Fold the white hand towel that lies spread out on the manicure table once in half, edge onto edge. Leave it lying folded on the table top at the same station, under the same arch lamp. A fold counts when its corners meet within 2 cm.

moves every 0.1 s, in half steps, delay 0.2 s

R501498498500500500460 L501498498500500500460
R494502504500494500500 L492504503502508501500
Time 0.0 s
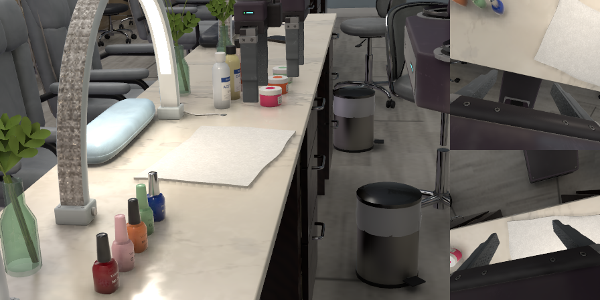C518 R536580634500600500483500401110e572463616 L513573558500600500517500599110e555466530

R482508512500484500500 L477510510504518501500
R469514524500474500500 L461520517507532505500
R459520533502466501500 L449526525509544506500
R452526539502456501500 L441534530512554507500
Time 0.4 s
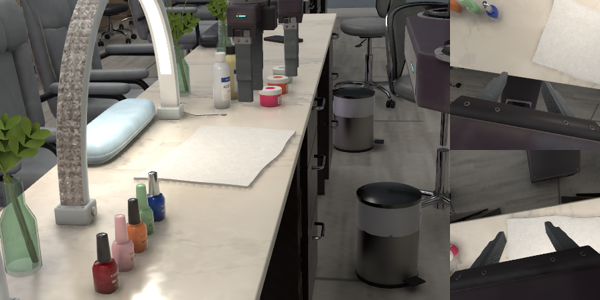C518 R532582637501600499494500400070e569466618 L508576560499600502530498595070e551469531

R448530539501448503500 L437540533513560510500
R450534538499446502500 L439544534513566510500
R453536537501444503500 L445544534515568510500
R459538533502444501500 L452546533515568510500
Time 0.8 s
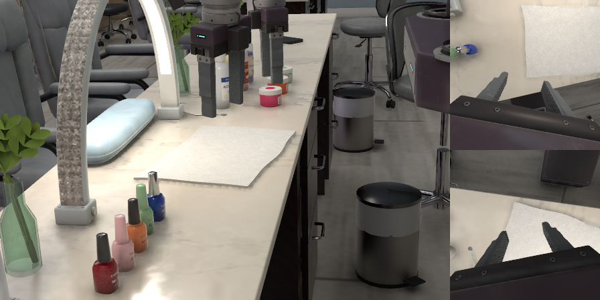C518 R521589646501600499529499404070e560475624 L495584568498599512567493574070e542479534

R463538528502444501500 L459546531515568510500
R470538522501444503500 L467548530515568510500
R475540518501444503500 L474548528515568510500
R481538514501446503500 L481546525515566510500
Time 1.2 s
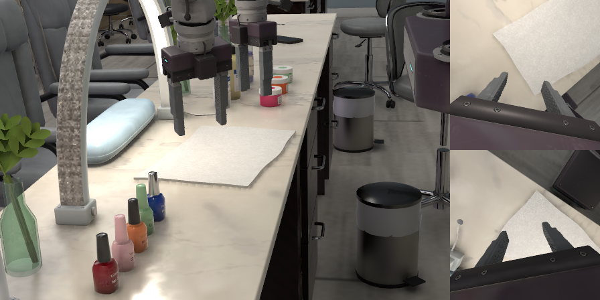C518 R513597652501600499565499424070e554486629 L486595575501597522594492532070e533492535

R485536511501450503500 L489544522514560508500
R491532507502458501500 L495538517512552507500
R497528503502464501500 L500532515510544506500
R498522499501472503500 L503526510509534506500
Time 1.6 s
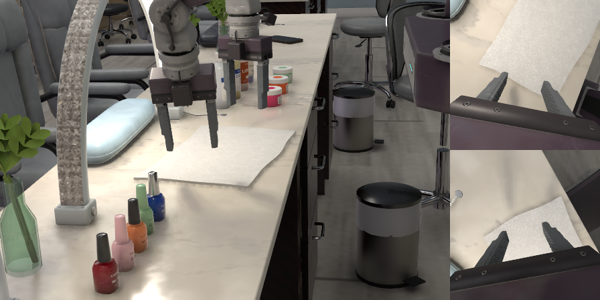C518 R510606655501600500588499452070e550495631 L483604580508595530599496487070e528507536

R500516500501480503500 L503520508507526505500
R501508498502488501500 L503510503505516504500
hold
hold
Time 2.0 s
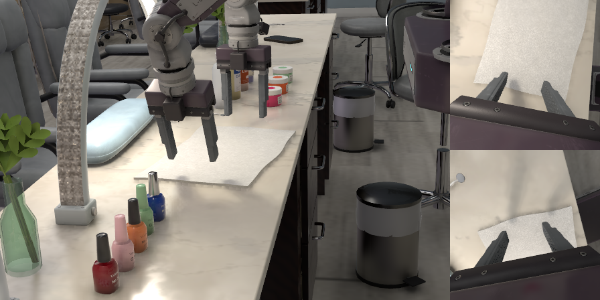C518 R509610655500600500594500467070e549497632 L484609582511594532595500467070e527513536

hold
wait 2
R503496497 L503498497
L503496497
hold
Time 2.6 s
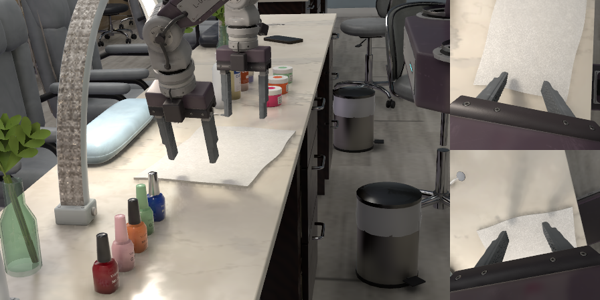C518 R509610655500600500594500467070e549497631 L484609582511594532594500467070e527513536

hold
R501500498 L503502497
R500512496 L502516494
R497528492500498500500 L501530492500498500500
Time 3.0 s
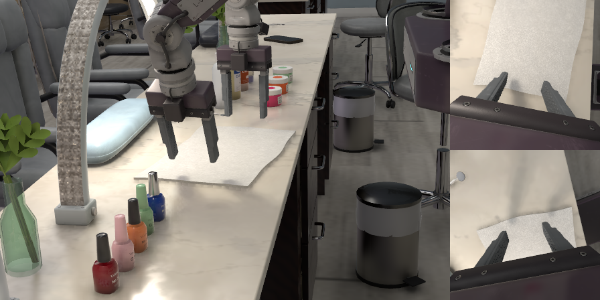C518 R509610655500600500594500467070e549497631 L484609582511594532594500467070e527513536

R496534494 L500534494
R499530497 L501532496
R501522498 L501524498
R503514499 L501516498500500500500
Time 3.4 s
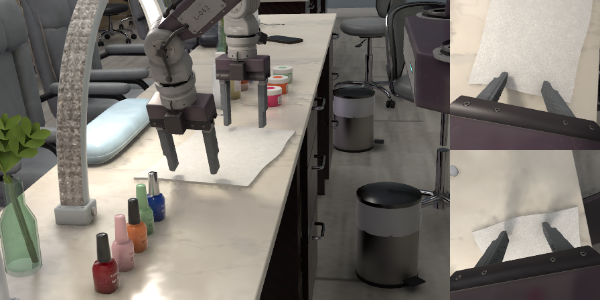C518 R509616654500600500595500468070e547502632 L484616581511594532595500468070e526518536

R503506497
L503504497
R501504498
hold
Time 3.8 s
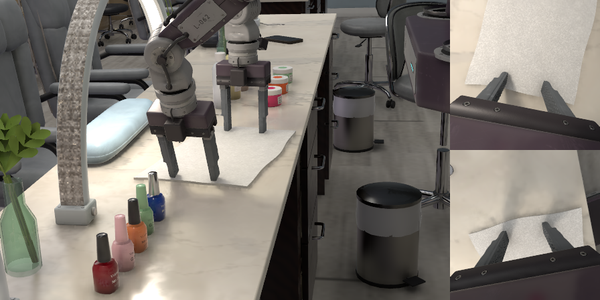C518 R509618654500600501595500468070e547504632 L484617581511594532595500468070e526521536

hold
R501504498500500500494 L503504499500500500494
hold
hold
R503502499500500500494 L501504498500500500494
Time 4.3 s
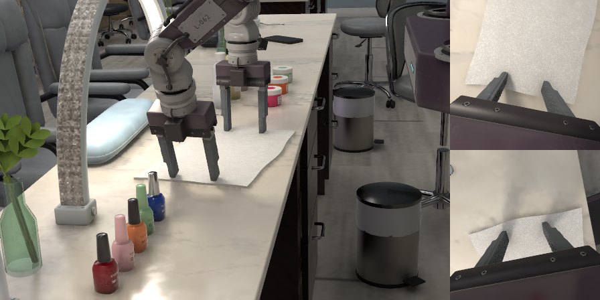C518 R509618654500600500595500468068e547504632 L484617581511594533595500468070e526520536

hold
R503504499500500500494 L501504498500500500494
hold
R503502497500500500494 L503504497500500500494
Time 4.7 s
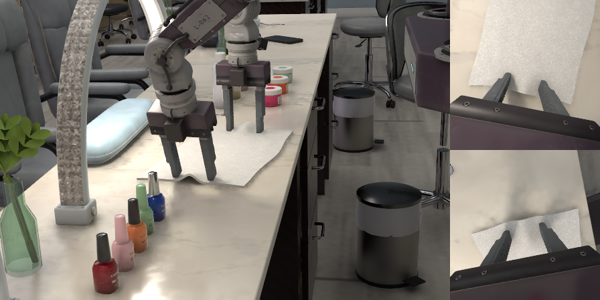C518 R509618654500600500595500468052e547504632 L484617581511594533595500468052e526521535

hold
R501504498500500500494 L503504499500500500494
hold
R503502499500500500494 L503504497500500500494
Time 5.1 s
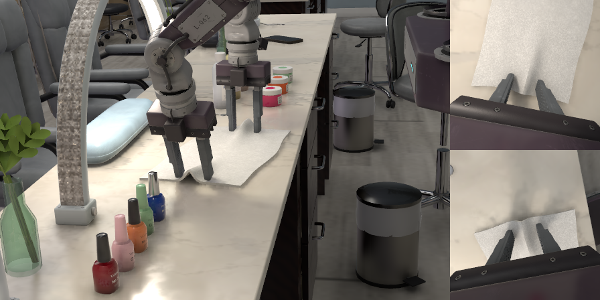C518 R509618654500600501595500468040e547504632 L484617581511594533595500468040e526520535

hold
R503504499498500499494 L503504499498500499494
hold
R503502499500500500494 L503504499500500500494
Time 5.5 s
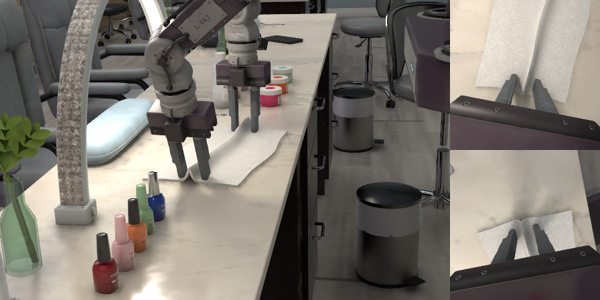C518 R509618654500600500595500468028e547504632 L484617581511594533595500468028e526520536

hold
R501504498500500500494 L501504498500500500494
hold
R503502499500500500494 L503504497500500500494
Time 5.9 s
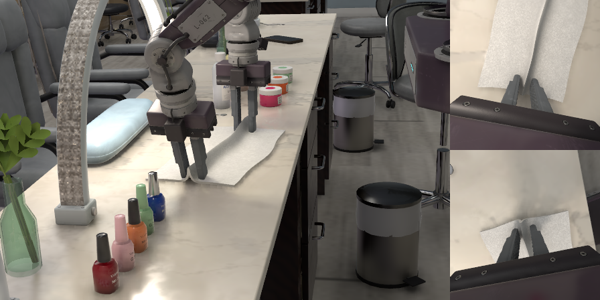C518 R509618654500600500595500468016e547504632 L484617581511594533595500468017e526521536

hold
R503504499501500498497 L503504499500500500497
hold
R503502497500500500497 L503504497498500499497
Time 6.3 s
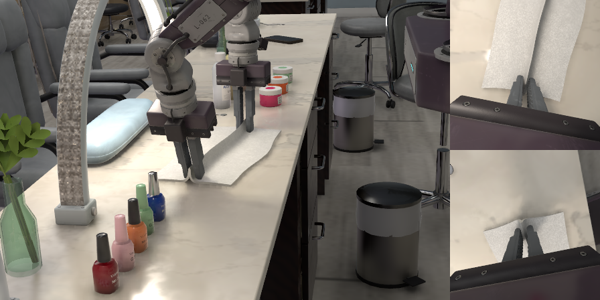C518 R509618654500600500595500468007e547504632 L484617581511594533595500468007e526520535

hold
hold
hold
hold
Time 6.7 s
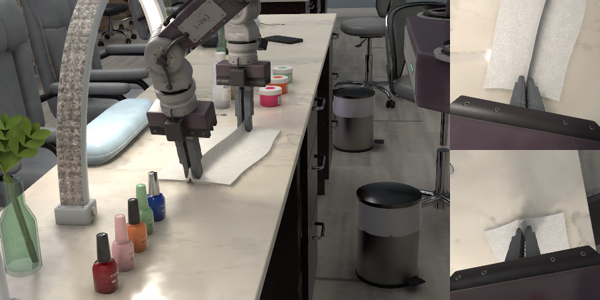C518 R509618654500600500595501468005e547504632 L484617581511594532595500468005e526520536

R503484499 L503486499502500501500
R501464498 L501464498501500503500
R498438499 L496438499500500504500
R496422499 L496422499502498505500
R488416502 L489416500503498508500
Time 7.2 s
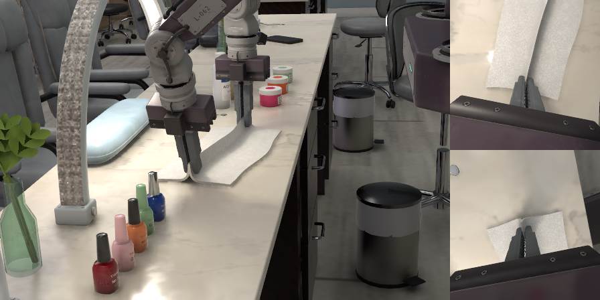C518 R508611655500600500595500468005e549499631 L483611581509594533595502469005e527513535

R479420504 L480420503503498508500
R466434510 L465434506503498510500
R458450513 L456450508503496510500
R458472513 L457472506503496508500
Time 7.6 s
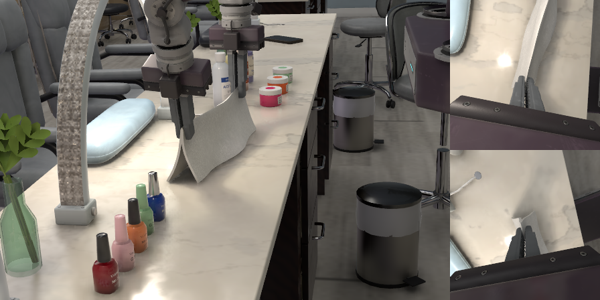C518 R504595656500600500595500468005e551492629 L479595582502594535595508471005e529502534

R468490511 L466488504502498505500
R483498506 L482496501
hold
hold
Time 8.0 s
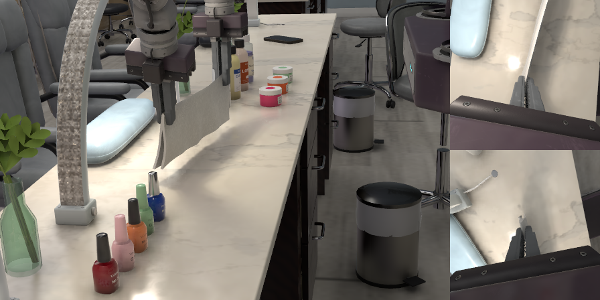C518 R496592658500600500595500468005e548498630 L471591584499593536595512472005e527506534

hold
L501500496499500502500
R512504498 L509504495
R525512493 L523512490
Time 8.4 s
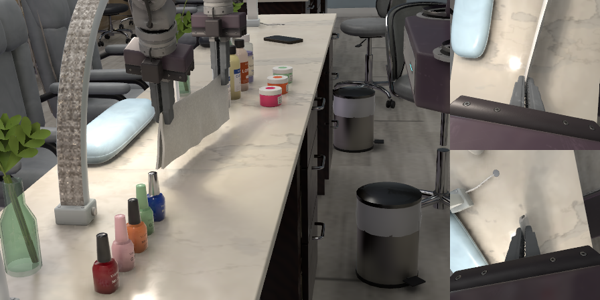C518 R496592658500600500595500468005e548498630 L471591584498593536595513473005e527506534

R539522488 L541522484500500500500
R553532485 L553534480499500497500
R559544483 L558544478
R559552483 L558552478499502497500
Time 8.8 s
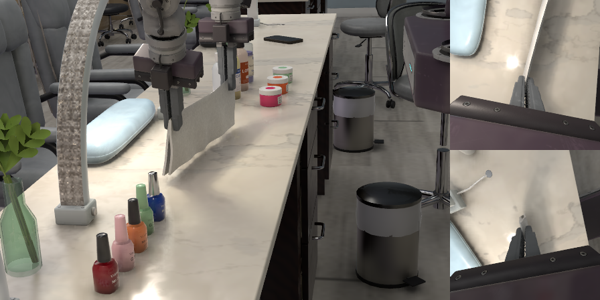C518 R503596656500600500595500468005e550493630 L478596582499593536595512473005e529500534

R557554482 L556554477499502497500
R557552482 L556554479497502497500
R555548481 L556550479
R554540483 L553542480499502497500
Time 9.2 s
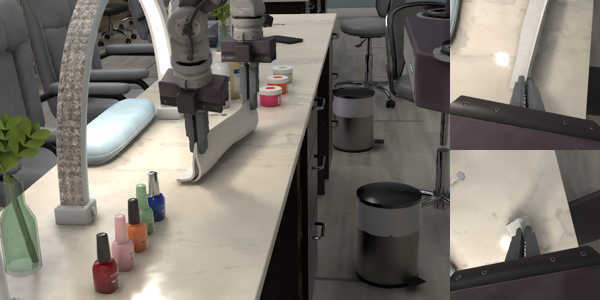C518 R515608652500600500595500468005e552492630 L489607578501593536595509472005e530498534

R549530485 L549532481499502497500
R542520487 L544522481
R537512489 L539512483499500497500
R530504490 L531506487
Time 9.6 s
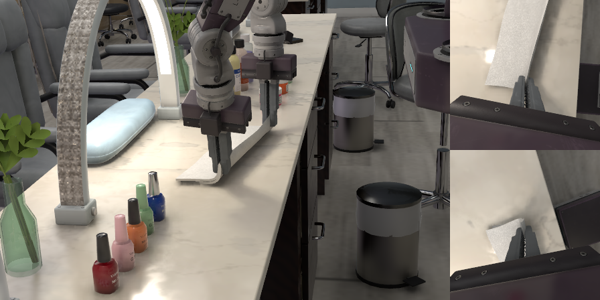C518 R524615649499600500595501468005e552491632 L499614575503593535595508471005e530498534

R520502493 L523504490
R512500496
hold
L504500495
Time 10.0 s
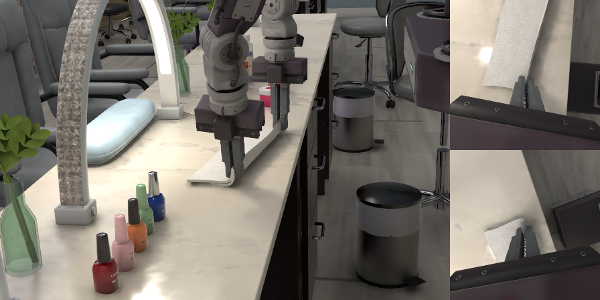C518 R528615648499600500595501468005e553490632 L503615573504593535595507471005e531497534

L504500495498500499500
hold
hold
hold
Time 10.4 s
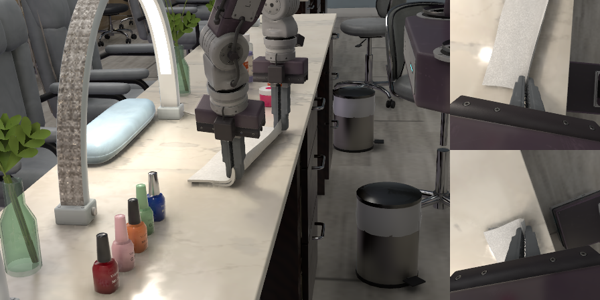C518 R528615648499600500595500468005e553490632 L503615573504594535595507471005e531497534

R503500499501500498525 L504500495498500499525
hold
hold
R500498500
R505488498497500501500 L508490497
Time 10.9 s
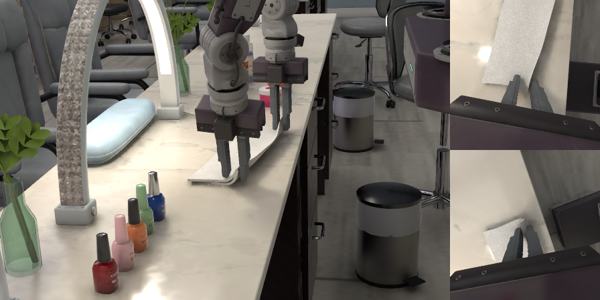C518 R529616648500600500595500468030e553491632 L503615573504594535595507471030e531497534

R516470493492500503500 L516472491501502498500
R526448500485500505500 L519448480
R529426514478500506500 L515428467499502497500
R521416532475500507500 L499420459498502495500
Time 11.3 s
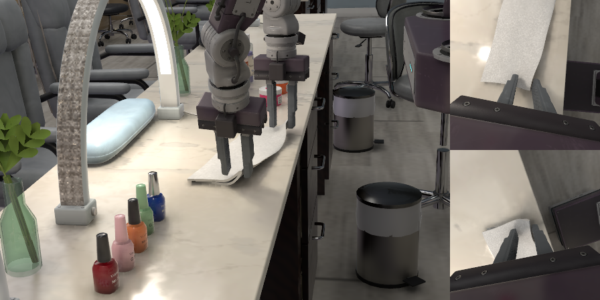C518 R530612647499600496595500468030e557486633 L505611572505594535595506470030e533491533

R510416551475500507500 L481420451
R501428556478500506500 L468432451498502495500
R496444552485500505500 L465448458
R496464537490500503500 L475468471
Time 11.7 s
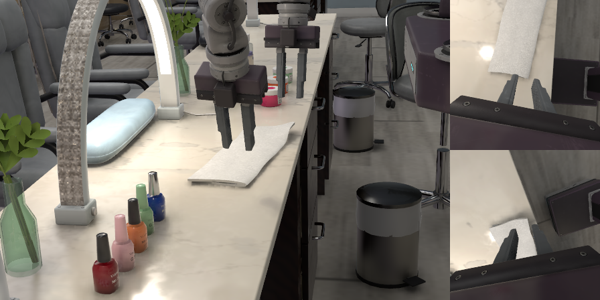C518 R534595655493598480595500468030e568480640 L503595563507594534595504469030e536481525

R500482517 L489484485
hold
L501498496
hold
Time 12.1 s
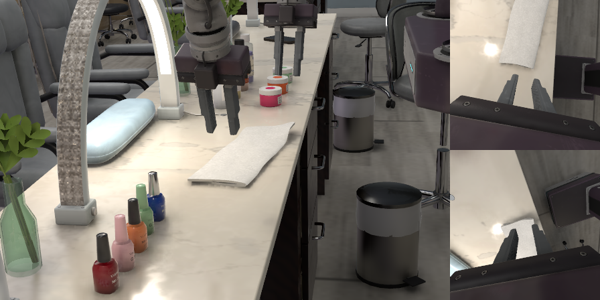C518 R533589662491596474595500468030e570481642 L498589559509594533595502469030e536480522

hold
hold
hold
hold
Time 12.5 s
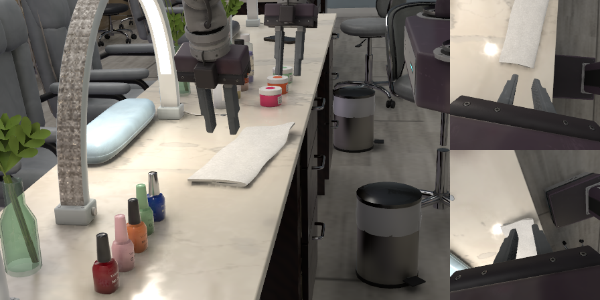C518 R533589662491596474595500468030e570481642 L498589559509594533595502469030e536480522

R501498498
hold
hold
hold
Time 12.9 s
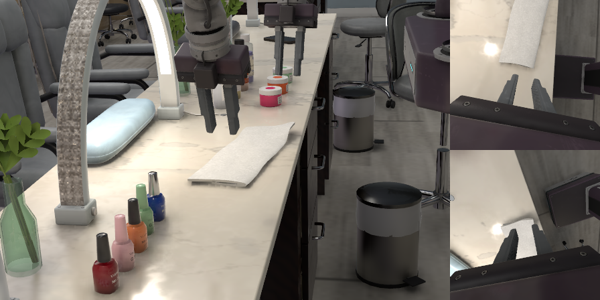C518 R533589662491596474595500468030e570481642 L498589559509594533595502469030e536480522

done
